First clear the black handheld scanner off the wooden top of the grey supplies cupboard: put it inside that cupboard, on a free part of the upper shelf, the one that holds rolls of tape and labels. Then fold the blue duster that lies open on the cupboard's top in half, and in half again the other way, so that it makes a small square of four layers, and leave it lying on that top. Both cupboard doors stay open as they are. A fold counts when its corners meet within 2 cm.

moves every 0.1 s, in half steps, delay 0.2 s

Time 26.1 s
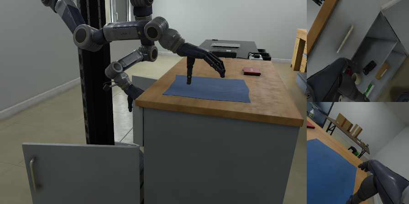C521 R548560468530595492592469477096t515488623i521606624m504606625r487607622l472604602e438531508 L486622540518597517416505555096t515512623i521396625m504394625r487393621l472396602e493562613

hold
hold
hold
hold
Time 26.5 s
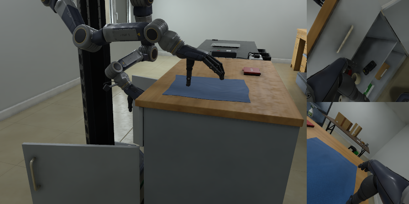C521 R547561468530595492592469476096t515488623i521606624m504606625r487607622l472604602e438531508 L486622540518597517416505555096t515512623i521396625m504394625r487393621l472396602e493563613

hold
Rt500505501i500496501m500495500r500495500l500497502 L501474503498498499500t500490502i500505501m500505500r500506500l500503502
Rt500512501i500488501m500488500r500488500l500491505 L505446504495496498500t500483502i500512501m500512500r500513500l500509505
Ri500488501m500488500r500488500 L507422508493494497500m500512500r500513500
Rt500513500i500488500m500488500r500488500l501491504 L511404509491492496500t500489500i500506499m500512500r500513500l500509504
Rt500512500i500489500m500488500r500488500l501490503 L512396508491492496500t500491499i500507499m500512500r500513500l501510503
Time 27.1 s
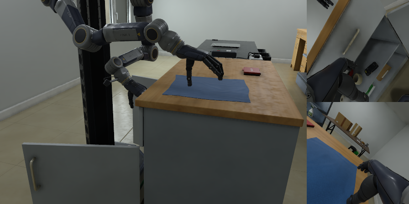C521 R547561468530595492592469476082t515498624i521595626m504596625r488596622l472597606e438531508 L487611540518597514415508552077t515498625i521407627m504404625r487404621l472403606e494562615

R497500501t500513500i500489500m500488500r500488500l501490502 L512396508492492494500t500490499i500510499m500512500r500513500l501509502
Rt500507500i500490500m500489500r500489500l500492501 L511396509492492494500t500495500i500511500m500511500r500505500l500508501
Rt500505500i500496500m500495500r500495500l500495500 L509400509491492496500t500496500i500505500m500505500r500505500l500506500
Rt500503500i500496500m500496500r500497500l500496500 L506428505495494498500t500501500i500501500m500501500l500505500
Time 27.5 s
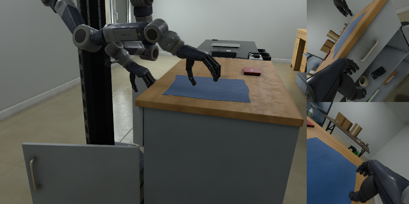C521 R547561467530595492592469477055t515512624i521582626m504582625r488582622l473585609e438531508 L490589542521597509412515546054t515487624i521417625m504418625r487418621l473414609e494562615

Ri500498500m500499500l500497500 L505456504497496497500t500492500i500504500m500501500
Rt501511499i500493499m500496499 L503470503497496497500t500498500i500503500m500502500e479504497
Rt500502500i500498500m500499500 L501472503t500493500i500504500m500503500e468502503
Rt500499500i500501500 L502470501498498499500t500502500i500501500m500501500e468502503
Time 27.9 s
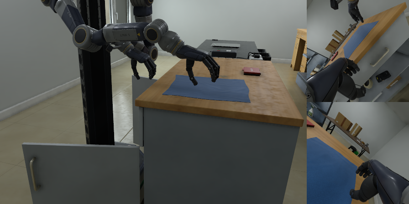C521 R547561467530595492592469476047t515516624i521577625m504579625r488579622l473581609e438531508 L491577543522597506411518542047t515483624i521421625m504420625r487421621l473419609e492563614

L501470503496498498500e471500500
L503470503496498498500i500499500e474500499
L520458500496496498500e480500491
L539444496493494497500e485502480
